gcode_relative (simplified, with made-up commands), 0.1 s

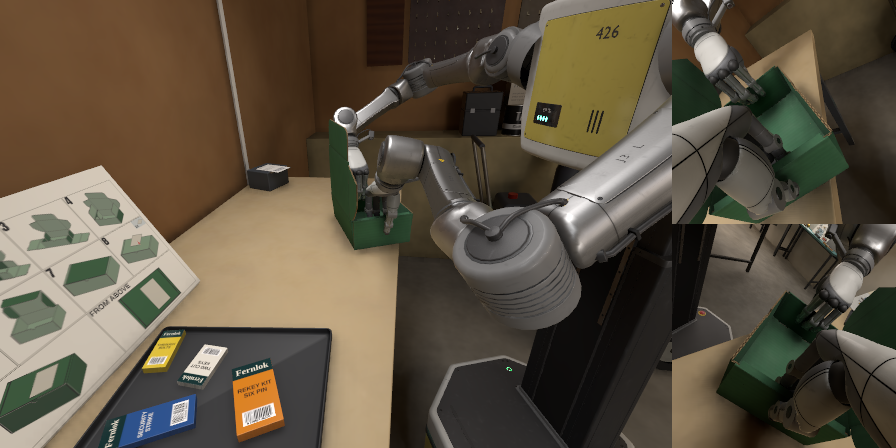R 419 -391 909, 0 0 -100, -3 100 0, 3, tips 16 36 134, 25 55 136, 6 56 134, -11 57 131. L 404 -183 900, 0 0 -100, -7 100 0, 3, tips 16 -35 133, 26 -54 135, 6 -55 134, -11 -57 129. Camera 636 527 1263, -14 -89 -43, -98 17 -4

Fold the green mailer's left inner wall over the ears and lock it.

T1 G91 G1 X-0.1 Y0.1 Z2.6 A0.0 B0.0 C0.0 S0.0
T2 G91 G1 X-0.2 Y0.3 Z0.3 A0.0 B0.0 C0.0 S0.4
